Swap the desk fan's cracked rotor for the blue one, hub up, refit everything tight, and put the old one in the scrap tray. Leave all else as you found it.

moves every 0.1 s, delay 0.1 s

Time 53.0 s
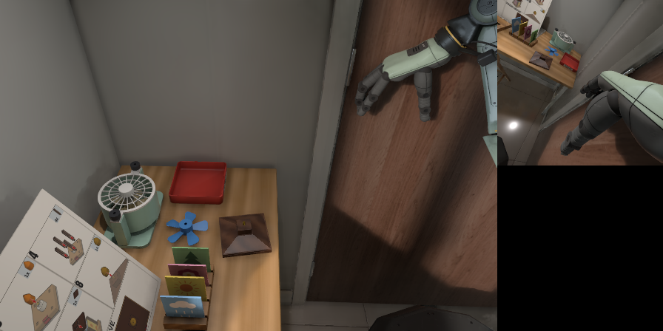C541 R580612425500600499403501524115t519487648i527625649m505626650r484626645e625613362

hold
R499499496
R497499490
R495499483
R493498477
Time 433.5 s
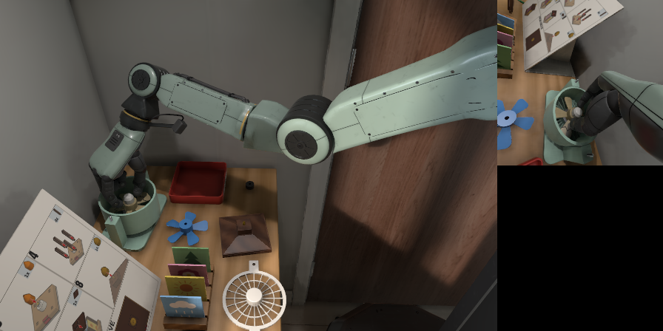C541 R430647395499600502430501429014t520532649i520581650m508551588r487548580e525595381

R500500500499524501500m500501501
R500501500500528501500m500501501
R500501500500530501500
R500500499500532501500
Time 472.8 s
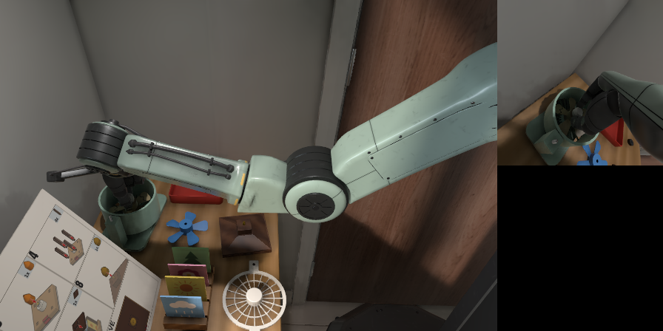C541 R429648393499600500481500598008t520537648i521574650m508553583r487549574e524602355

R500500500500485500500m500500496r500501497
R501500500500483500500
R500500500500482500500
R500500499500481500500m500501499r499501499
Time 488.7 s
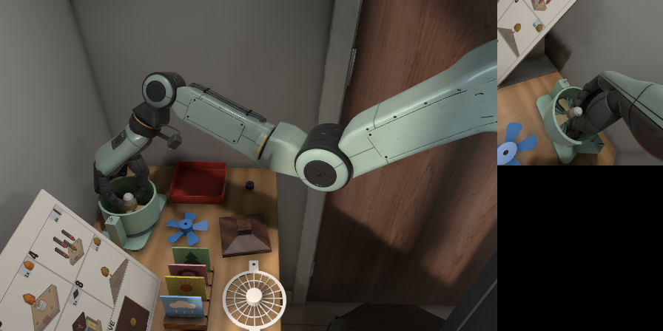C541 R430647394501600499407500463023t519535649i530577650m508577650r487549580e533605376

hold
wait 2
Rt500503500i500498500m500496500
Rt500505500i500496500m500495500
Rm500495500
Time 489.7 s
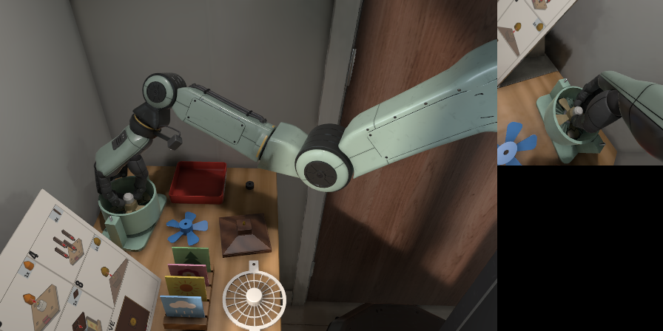C541 R430648394501600499407500463016t519539649i530576650m508573651r487549580e533605376

Rt500504499m500496498
Rr500500497
Rr500501497
Ri500497499
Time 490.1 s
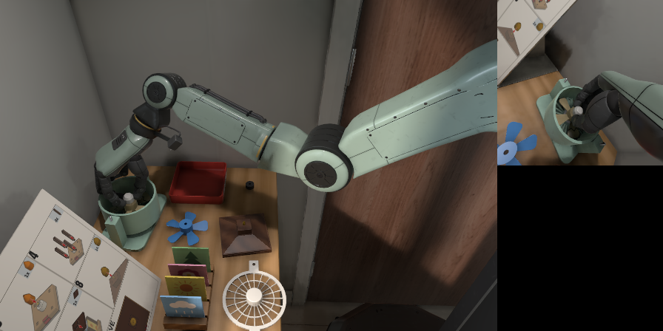C541 R430648395501600499407500463015t519539648i531575650m509573650r487549576e533605376

hold
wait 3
Rr500500499
R500499499
R500497499
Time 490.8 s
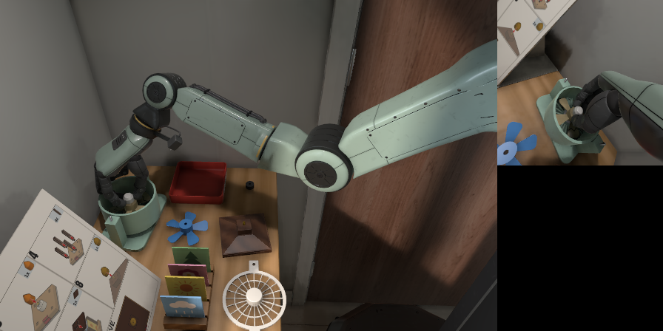C541 R430648394501600499407500463015t519539648i531574650m509573650r487550573e533605376

R500496499t501504499
R500496500
R501500500
hold
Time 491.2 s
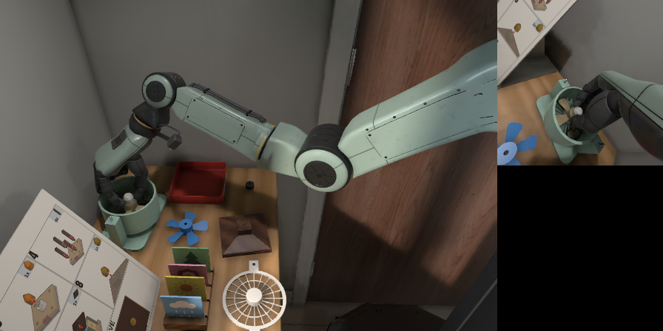C541 R430647394501600499407500463015t520539649i531574650m509573650r487550573e533605376

hold
hold
hold
hold
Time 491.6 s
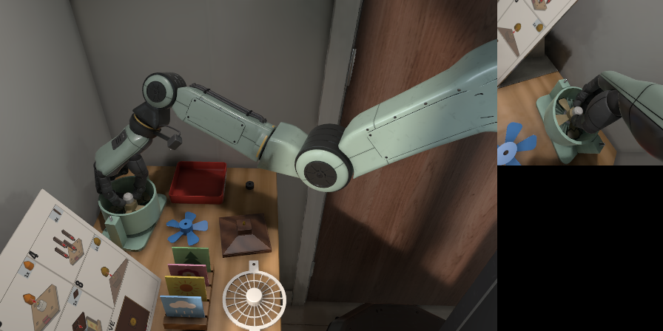C541 R430647394501600499407500463015t520539648i531574650m509573650r487550573e533605376

hold
R500500500
R499499500
R499498499
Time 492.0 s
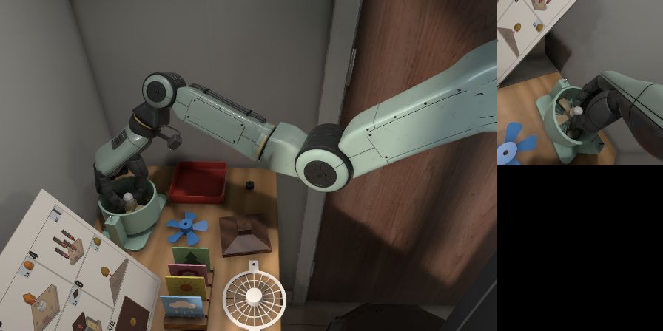C541 R430647394501600499407500463015t520539648i531574650m509572650r487550573e533605376

R500497499
R500496500m500498500
hold
hold
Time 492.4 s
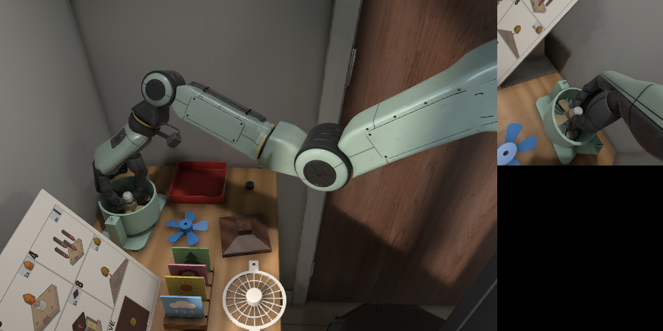C541 R430646394501600499407500463015t520539649i531574650m509572650r487550573e532605376

R500499500
R500497500
R499494499
R499492500
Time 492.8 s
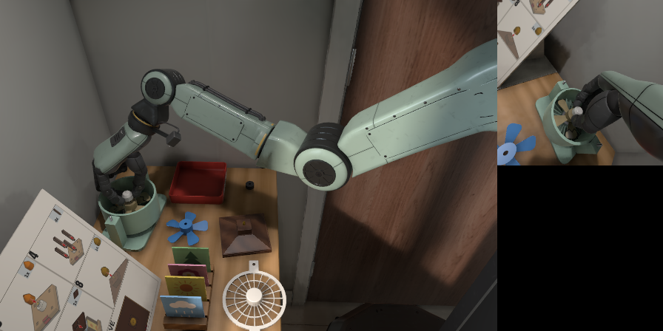C541 R430645394501600499407501463015t520539649i531574650m509572650r487550573e532605376

R499491501
R499491501
R500490499
R500489497500499500500
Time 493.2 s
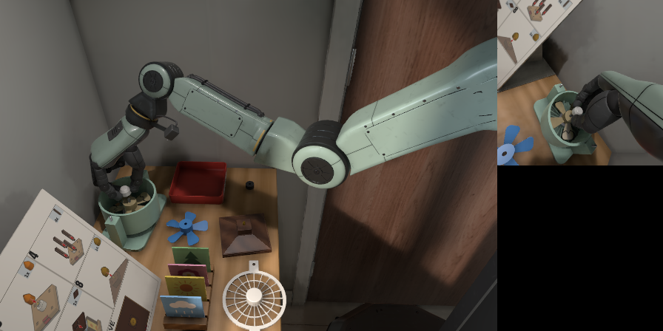C541 R429641394501600499407500463015t520539649i531574650m509572650r487550573e531604377

R499489495500498500500
R499492492500496500500
R498496488500495500500
R498498486500494500500
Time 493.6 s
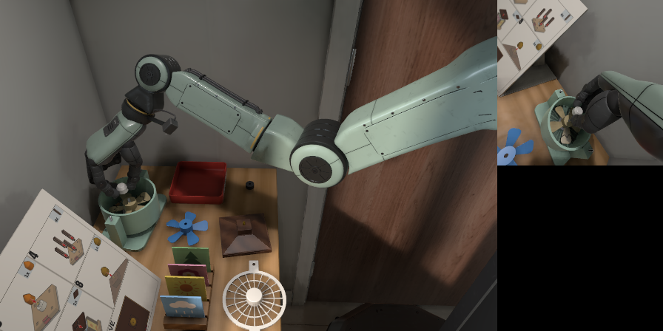C541 R429637392501600499409500459015t520539649i531574650m509572650r487550573e530603376

R498499485500494500500
R498500485500493500500
R498500485500493500500
R498500486500493500500
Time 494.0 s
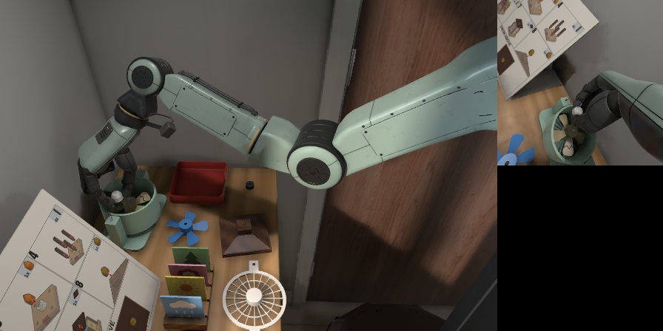C541 R428637385501600500413500450015t520539648i531574650m509572650r487550573e529602374

R499500486499493500500
R498499486499493500500
R498499488500493500500
R498500490500494500500
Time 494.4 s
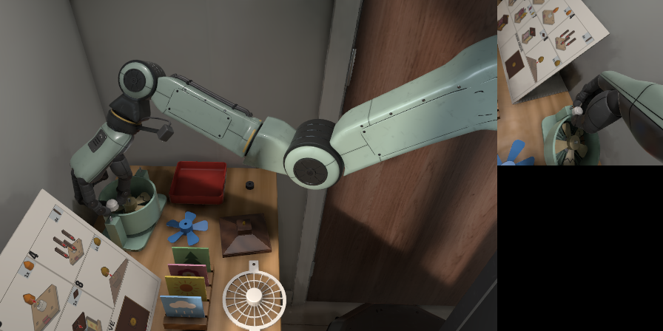C541 R427637379501600499419500441015t520539648i531574650m509572650r487550573e527601373

R498501491500495500500
R498502494500496500500
R499503497500497500500
hold
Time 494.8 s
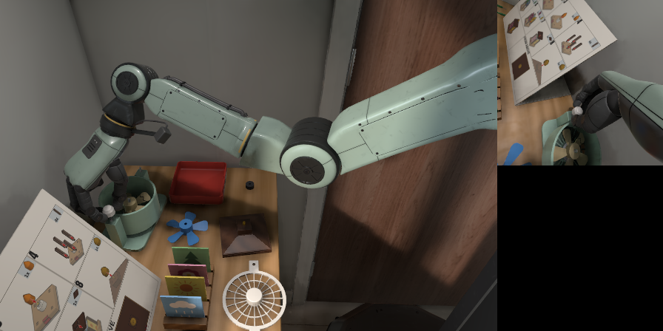C541 R426638376501600500424500435015t520539648i531574650m509572650r487550573e525599372

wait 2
R500501500
R499502500
R499502500
R500502500
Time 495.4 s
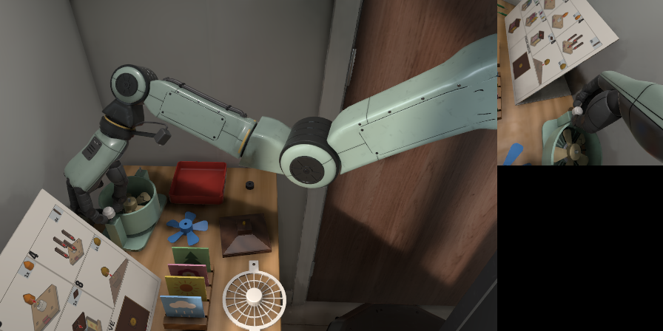C541 R426639376501600500424500435015t520539648i531574650m509572650r487550573e525599372

hold
R501501500
R501501500
R501502500
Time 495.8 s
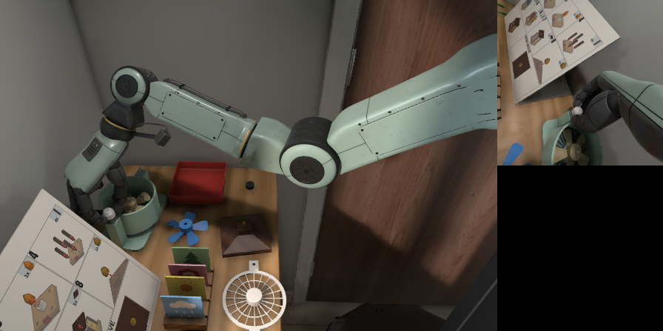C541 R426639376501600500424500435015t520539648i531574650m509572650r487550573e525599372

R500502500
R500502499
hold
R500501500
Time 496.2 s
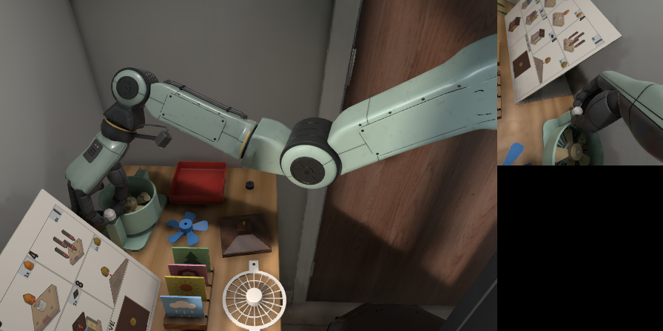C541 R426640376501600500424500435015t520539648i531574650m509572650r487550573e525599372

R500501500
R500501500
R500501500
R500502500
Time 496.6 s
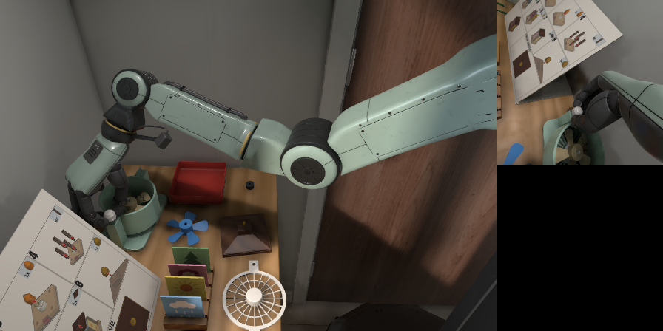C541 R426640376501600500424500435015t520539648i531574650m509572650r487550573e525600372

R500502500
R500502500
R500502500
hold
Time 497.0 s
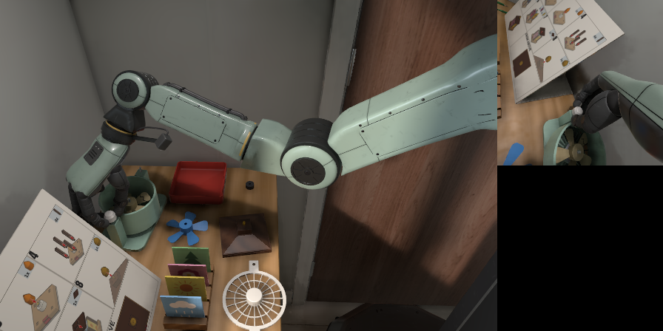C541 R426641376501600500424500435015t520539648i531574650m509572650r487550573e525600372

R500500501
R500501501
hold
R500500500
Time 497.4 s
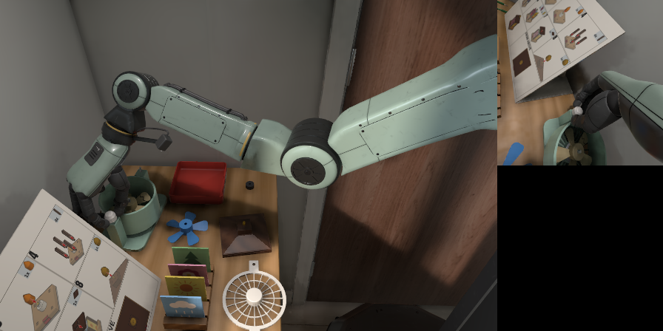C541 R426642376501600500424500435015t520539648i531574650m509572650r487550573e525600372

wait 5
Rt500503499
Rt500501500i500499500m500499500
Rt500499500i500501500m500501500
hold
